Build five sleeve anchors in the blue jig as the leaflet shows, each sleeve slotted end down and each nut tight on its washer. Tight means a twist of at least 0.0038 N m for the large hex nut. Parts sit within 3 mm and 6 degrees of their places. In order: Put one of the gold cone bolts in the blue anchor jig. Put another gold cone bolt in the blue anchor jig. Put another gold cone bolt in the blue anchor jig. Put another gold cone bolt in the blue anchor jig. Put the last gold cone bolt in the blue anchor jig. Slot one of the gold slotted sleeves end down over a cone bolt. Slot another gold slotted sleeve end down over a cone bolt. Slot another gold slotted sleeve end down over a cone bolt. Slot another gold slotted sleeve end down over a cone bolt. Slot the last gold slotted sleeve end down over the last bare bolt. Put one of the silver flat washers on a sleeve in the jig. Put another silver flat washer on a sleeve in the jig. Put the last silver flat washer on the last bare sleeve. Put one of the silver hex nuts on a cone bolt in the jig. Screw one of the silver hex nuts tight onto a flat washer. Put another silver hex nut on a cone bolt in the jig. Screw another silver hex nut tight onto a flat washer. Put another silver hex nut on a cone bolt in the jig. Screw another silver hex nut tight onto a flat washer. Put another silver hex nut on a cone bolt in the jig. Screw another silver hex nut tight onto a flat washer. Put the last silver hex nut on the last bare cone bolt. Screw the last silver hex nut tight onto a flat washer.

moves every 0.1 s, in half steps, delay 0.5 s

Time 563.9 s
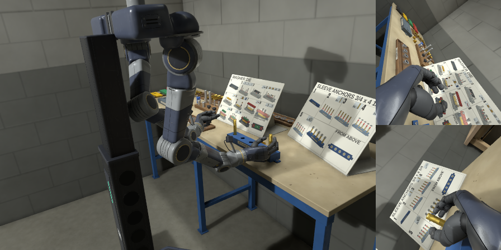C521 R579625518565482574575502434030t514525624i524570626m507569625r490541563l480538559e482596453 L527612576592492538538499408023t515472624i523434625m506434625r490460566l478461559e454569488

R501500498e518502488
Rl500501501
Rl500501501e516504488
Rl500501500 L500500500
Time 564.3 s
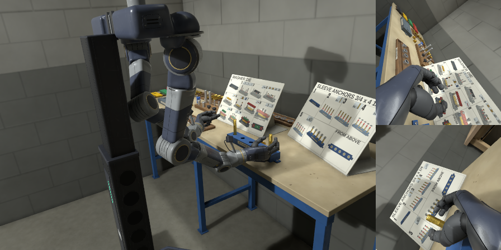C521 R579625517565482574575502434036t514522625i524573626m507572625r490541566l479539563e481596452 L527612576592492538538499408023t515472624i523434625m506434625r490460566l478461559e454569488

Re515502492
R500500498t501499500m500501500l499500499
R494498493l499500499
R488492484
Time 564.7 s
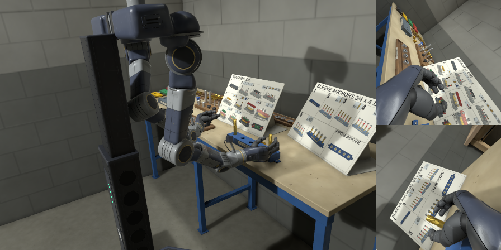C521 R579625517565482574575502434036t514522625i524573626m507572625r490540566l479540563e483596451 L527612576592492538538499408023t515472624i523434625m506434625r490460566l478461559e454569488

R480486478l500499499e470494486
R474484475l501499498
R476480475499502502500l501499498
R480476474494504508500
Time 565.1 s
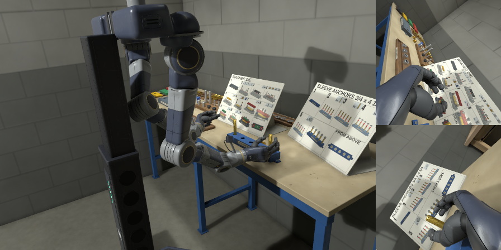C521 R579625516565482574575502434036t515521625i524573626m507573625r490540566l478540562e485596449 L528612575592492538538499408023t515472624i523434625m506434625r490460566l478461559e454569488

R484474475490506511500
R486474477487508515500
R489470480484510520500
R492466481481512523500
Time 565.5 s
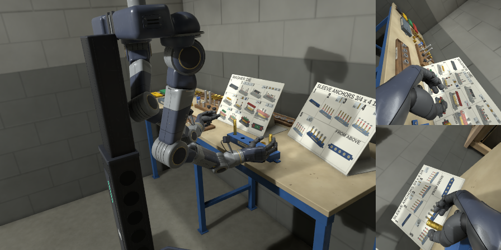C521 R575622512565482574575502434037t515521625i524573626m507573625r490540566l479540560e478595446 L528612576592492538538499408023t515472624i523434625m506434625r490460566l478461559e454569488

R493466481479512525500
R496470484483510523500e445468548
R498480492489506513500e477486518
Re505504485
